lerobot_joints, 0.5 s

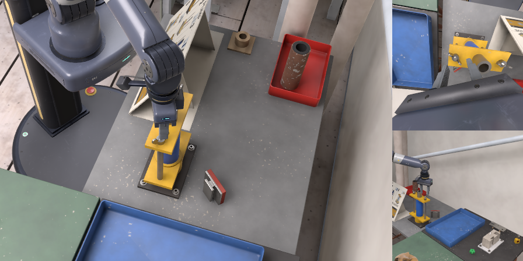R joints 11 31 72 0 77 -65, 533 -93 1044, 0 0 -100, -81 58 0, 44. Torso joints 490. Base. Camera 1044 -571 2080, -36 42 -83, 70 72 6
{"j1.pos": 11.1, "j2.pos": 30.7, "j3.pos": 72.5, "j4.pos": -0.1, "j5.pos": 76.6, "j6.pos": -65.4, "grip.pos": 40, "t1.pos": 490.4, "forward.pos": 0.0, "left.pos": 0.0, "turn_left.pos": 0.0}

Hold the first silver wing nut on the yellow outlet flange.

{"j1.pos": 0.4, "j2.pos": 20.5, "j3.pos": 80.8, "j4.pos": 0.1, "j5.pos": 79.3, "j6.pos": -87.6, "grip.pos": 41, "t1.pos": 490.4, "forward.pos": 0.0, "left.pos": 0.0, "turn_left.pos": 0.0}
